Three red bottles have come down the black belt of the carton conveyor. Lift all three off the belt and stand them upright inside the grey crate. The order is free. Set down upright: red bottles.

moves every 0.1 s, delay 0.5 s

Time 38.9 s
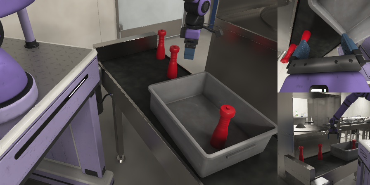C537 R554612466500600500472500404094e493489424

R492510528
R495509514
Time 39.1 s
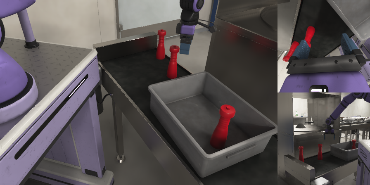C537 R550613481500600500472500404094e490493430

R497505505
hold
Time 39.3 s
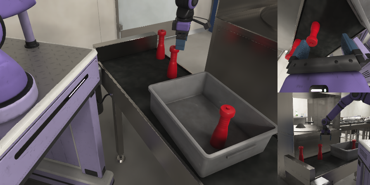C537 R548613492500600500472500404094e488498436

hold
R497505502
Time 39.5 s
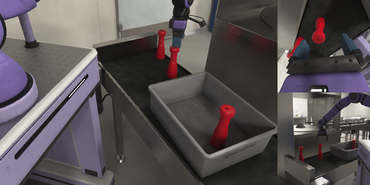C537 R546615499500600500472500404094e486504441

R496513505
R496524505
